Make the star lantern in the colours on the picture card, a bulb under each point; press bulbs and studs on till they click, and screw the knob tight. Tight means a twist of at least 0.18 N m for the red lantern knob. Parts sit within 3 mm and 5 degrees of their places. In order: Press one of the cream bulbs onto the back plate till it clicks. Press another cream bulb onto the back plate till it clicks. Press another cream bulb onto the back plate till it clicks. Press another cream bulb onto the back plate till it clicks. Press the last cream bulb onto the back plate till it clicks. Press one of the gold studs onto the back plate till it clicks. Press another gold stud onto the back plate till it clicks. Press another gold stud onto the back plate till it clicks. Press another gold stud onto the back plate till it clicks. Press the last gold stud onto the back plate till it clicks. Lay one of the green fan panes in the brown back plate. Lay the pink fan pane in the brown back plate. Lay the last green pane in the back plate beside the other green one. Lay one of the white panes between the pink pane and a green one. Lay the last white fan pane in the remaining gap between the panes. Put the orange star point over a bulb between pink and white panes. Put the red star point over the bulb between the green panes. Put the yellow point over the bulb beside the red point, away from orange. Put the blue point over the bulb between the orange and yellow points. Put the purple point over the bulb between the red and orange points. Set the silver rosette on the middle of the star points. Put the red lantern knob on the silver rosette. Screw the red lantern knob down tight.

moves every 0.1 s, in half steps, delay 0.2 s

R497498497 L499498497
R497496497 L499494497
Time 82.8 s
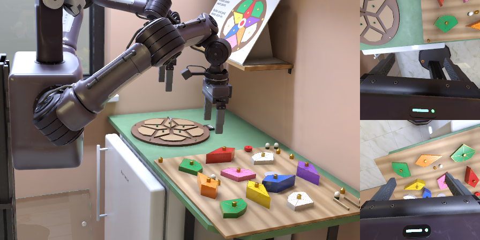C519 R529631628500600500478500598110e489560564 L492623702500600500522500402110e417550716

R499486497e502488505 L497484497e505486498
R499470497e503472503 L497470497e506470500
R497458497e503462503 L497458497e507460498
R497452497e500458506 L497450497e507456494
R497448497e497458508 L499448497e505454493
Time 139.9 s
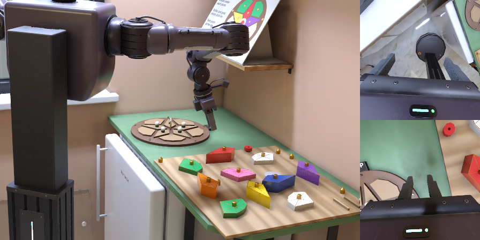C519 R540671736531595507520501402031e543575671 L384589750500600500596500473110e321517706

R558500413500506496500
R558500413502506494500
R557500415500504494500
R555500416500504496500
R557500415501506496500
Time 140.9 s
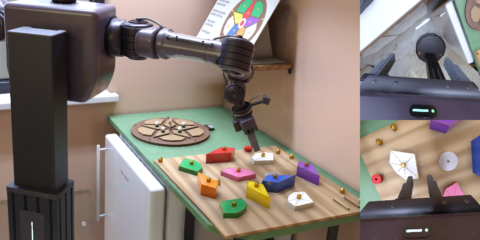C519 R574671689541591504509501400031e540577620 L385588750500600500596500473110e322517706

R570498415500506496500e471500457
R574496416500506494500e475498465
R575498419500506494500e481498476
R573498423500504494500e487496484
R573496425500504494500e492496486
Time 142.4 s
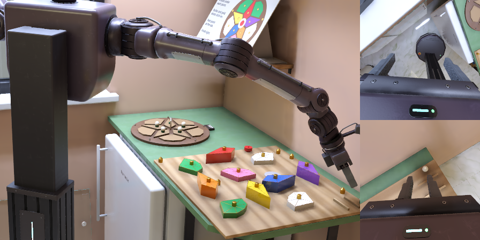C519 R640673630552585497493500400031e538577616 L385589750500600500596500473110e321517706

R516514491
R499516497
hold
R494500498
R494498498
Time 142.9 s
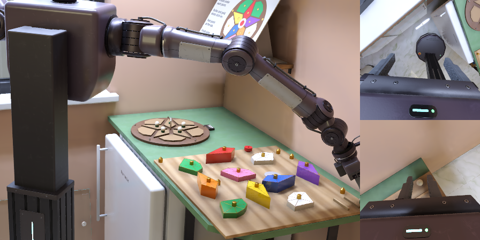C519 R648678626554584496492500400031e544579632 L385589750500600500596500473110e321517706

hold
hold
R493502502
R490512503
R491516501
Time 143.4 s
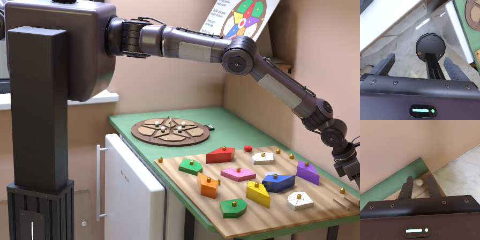C519 R647678626554584496492501400031e544579633 L385589750500600500596500473110e321517706

R494514498
R497512501
R496510500500500500469
R496506500
R496504500
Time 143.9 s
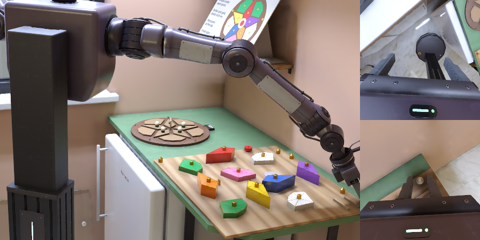C519 R647683627554584496492501400031e545582637 L385589750500600500596500473110e321517706

R496500499
hold
hold
hold
hold
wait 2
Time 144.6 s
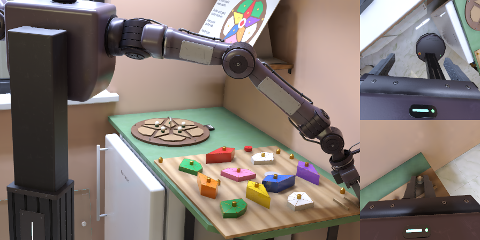C519 R647685627554584496492500400015e545584638 L385589750500600500596500473110e321517706

R494494500
hold
hold
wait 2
R494476498
R492456499
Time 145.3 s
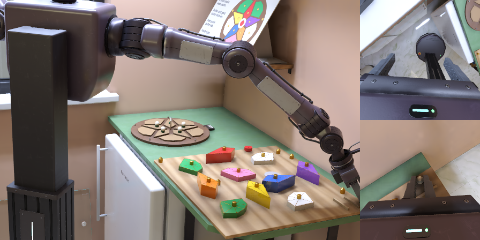C519 R646684627554584496492501400015e545583638 L385589750500600500596500473110e321517706

R486444503e485466441 Le502498501
R481440512
R466438534
R447454562
R432476575
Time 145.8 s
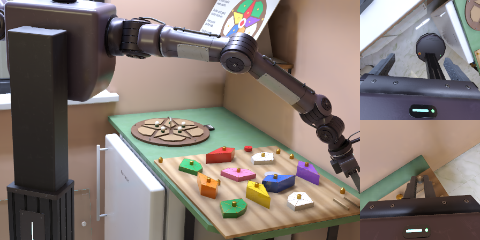C519 R644674628554584496491500400015e542575625 L385589750500600500596500473110e321517706

R424490578
R424496578
R427496575
R428496574e500506496
R428498574
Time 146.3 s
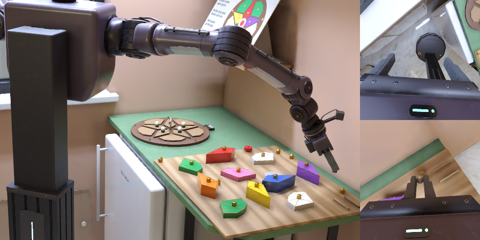C519 R626667647554584496492500400015e536569613 L385589750500600500596500473110e321517706

R428500578
R428504578
R428504580
R427502577
R425500575
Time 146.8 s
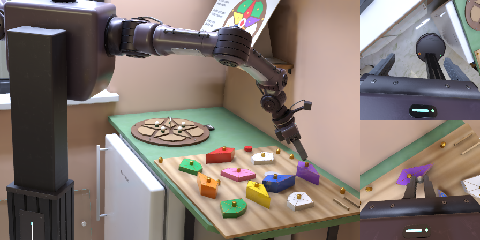C519 R607667669554584496492501400015e537570615 L385589750500600500596500473110e321517706

R427498571
R427500571
R427500575
R430498579
R431494581
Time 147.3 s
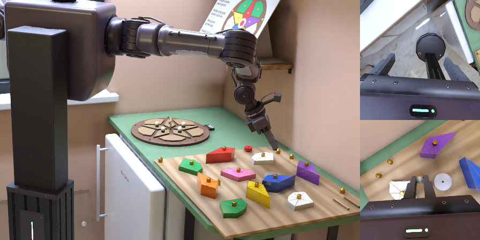C519 R587668690554584496492501400015e542573626 L385589750500600500596500473110e321517706

R428494580
R428496578e507514601
R429500572e501508601
R427500569e492494608
R424502568e484472618
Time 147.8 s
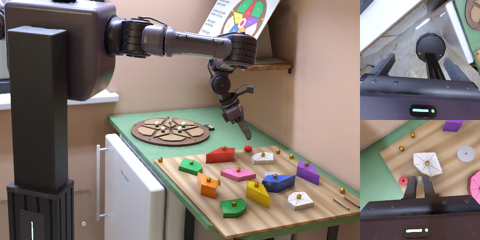C519 R567668712554584496492500400015e546579650 L385589750500600500596500473110e321517706

R427494571e473462620
R427494571e459466615
R427498571e449468613
R426496573e436464610
R425496575e428470601
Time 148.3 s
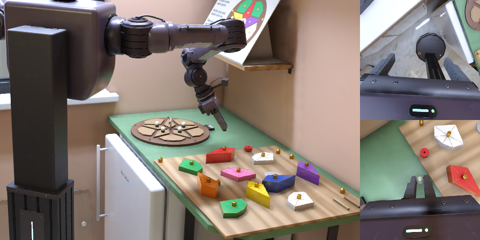C519 R547668732554584496492501400015e540572681 L385589750500600500596500473110e321517706

R426500573e421480592
R426500573e421496582
R426500573e424512568
R424500572e419518562
R428498574
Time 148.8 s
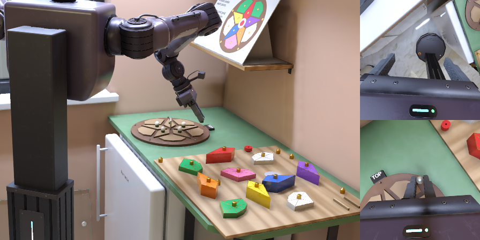C519 R527668753555584496491500400015e520566707 L384589750500600500596500473110e321517706

R431496577
R432504575
R435512572
R448522555
R465532536
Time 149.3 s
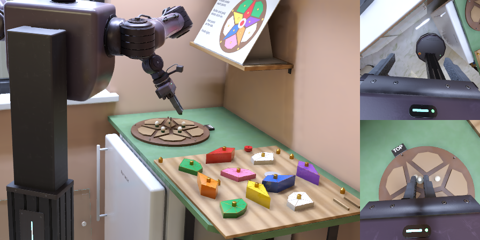C519 R507668775554584495491500400015e496573722 L384589750500600500596500473110e321517706

R483534517
R496530500
R502520494
hold
hold
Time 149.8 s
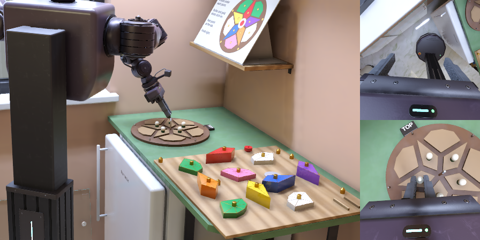C519 R497676785554584496492500400015e478584725 L384589750500600500596500473110e321517706

hold
hold
hold
R505498493
R507500492
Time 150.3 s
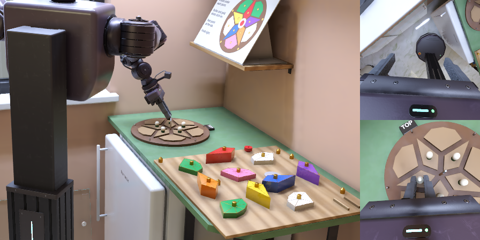C519 R497677785554584496492500400015e478585725 L384589750500600500596500473110e321517706

R507500494
hold
R502498494
hold
hold
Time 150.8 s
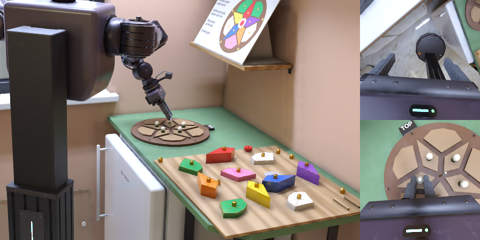C519 R498678784554584496492500400015e479585725 L384589750500600500596500473110e321517706

R501502496
R503506497
R503508497
R501506496
R501506496
R502508494
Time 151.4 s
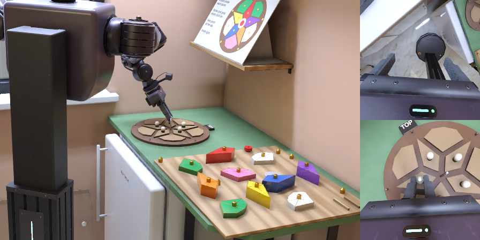C519 R498679785554584496492500400015e478587725 L384589750500600500596500473110e321517706

R502508494
R501508496
R501508496
R502506494
hold
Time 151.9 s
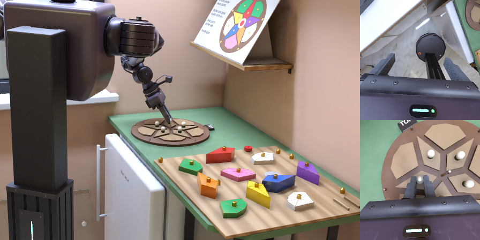C519 R498682785554584496492500400015e476589724 L384589750500600500596500473110e321517706

hold
hold
R502502494500500500514
R502502494500500500513
hold
hold
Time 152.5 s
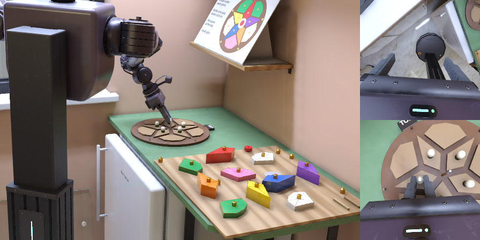C519 R498682785555584496492500400015e474590724 L384589750500600500596500473110e321517706

hold
hold
R502486494
R501468496
R503456492
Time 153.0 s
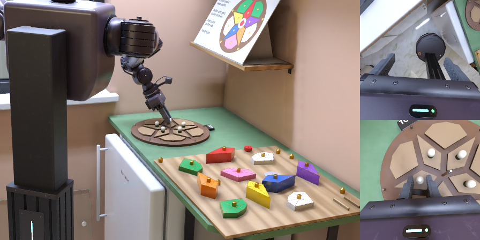C519 R498683785554584495492500400028e474591724 L384589750500600500596500473110e321517706

R501452481501502503500
R500458460500508504500
R498470431500512506500e569450487
R497482409501514509500e575442481
R497488399501516509500e567436476
